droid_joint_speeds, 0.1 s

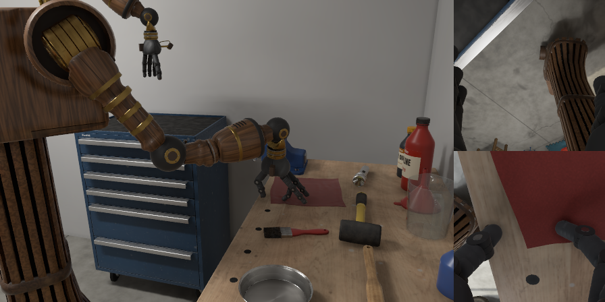R joints 29 9 70 15 -97 45, 620 -282 19, 4 13 -99, 69 -72 -6, 53, tips 0 -37 145, 23 103 129, 0 34 146, -23 103 129. L joints -12 140 121 -49 56 -66, 435 370 377, 0 0 -100, 0 -100 0, 126, tips 0 76 145, 23 -74 147, 0 -74 147, -23 -74 147. Torso joints 891. Camera -17 -1232 534, 42 86 -30, 89 -45 -3

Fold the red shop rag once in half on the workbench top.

[-0.01, 0.00, 0.01, 0.00, -0.01, 0.00, 0.57, 0.000, 0.000, 0.000, 0.000, 0.000, 0.000, 0.000, 0.010, 0.006, 0.000, 0.000, 0.000, 0.01, -0.01, 0.01, -0.01, 0.01, 0.01, 0.00, 0.000, 0.000, 0.000, 0.000, 0.000, 0.000, 0.000, 0.000, 0.000, 0.000, 0.000, 0.000, 0.000]
